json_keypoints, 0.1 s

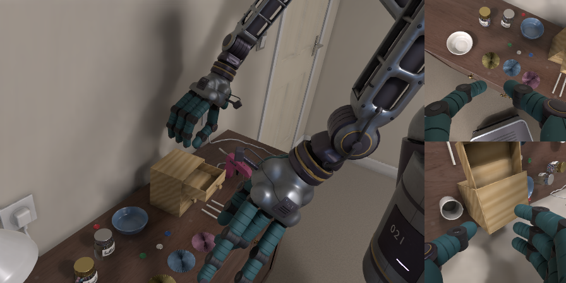R 645 -504 210, 44 31 -84, 67 51 54, 70, tips 0 -51 231, 37 48 234, 0 48 234, -37 47 234. L 629 -46 247, 51 -22 -83, -32 -94 5, 32, tips 0 31 232, 37 -156 214, 0 -29 235, -37 -156 214. Camera 822 487 799, -22 -83 -51, -98 19 10
{"right": {"points": [591.7, -540.5, 310.7, 614.8, -526.4, 185.4, 675.3, -480.8, 234.0], "thumb": [0.0, -50.8, 231.4], "index": [36.8, 47.8, 234.4], "middle": [0.0, 47.6, 234.3], "ring": [-36.8, 47.1, 234.0]}, "left": {"points": [568.1, -19.9, 346.7, 620.9, -70.6, 248.2, 637.7, -21.7, 245.6], "thumb": [0.0, 31.2, 232.1], "index": [36.8, -156.1, 213.7], "middle": [0.0, -28.8, 234.6], "ring": [-36.8, -156.1, 213.7]}}

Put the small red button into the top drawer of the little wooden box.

{"right": {"points": [591.6, -540.4, 310.6, 614.7, -526.4, 185.3, 675.2, -480.8, 233.9], "thumb": [0.0, -50.7, 231.5], "index": [36.9, 48.1, 234.4], "middle": [0.0, 47.0, 234.3], "ring": [-36.9, 47.2, 233.9]}, "left": {"points": [567.6, -21.7, 346.3, 620.9, -71.4, 247.5, 637.5, -22.7, 245.4], "thumb": [0.0, 31.3, 232.1], "index": [36.9, -161.5, 208.6], "middle": [0.0, -28.4, 235.0], "ring": [-36.9, -161.5, 208.6]}}
